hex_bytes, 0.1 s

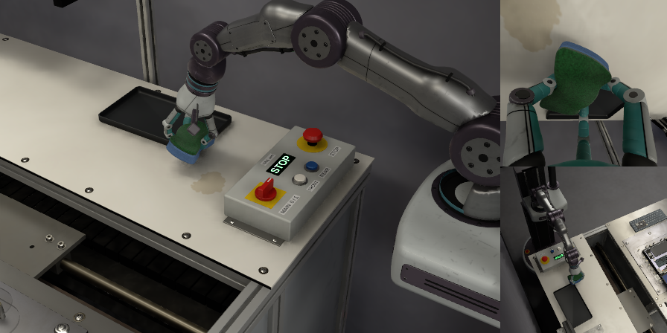R -120 766 1117, -27 95 17, -82 -32 47, 51, tips 0 -39 123, 24 14 123, -25 15 123. Camera 836, 1 60 80, 100 -1 0

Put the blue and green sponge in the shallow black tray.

72989D82B7537CC7DCB34800800800800800800800800800
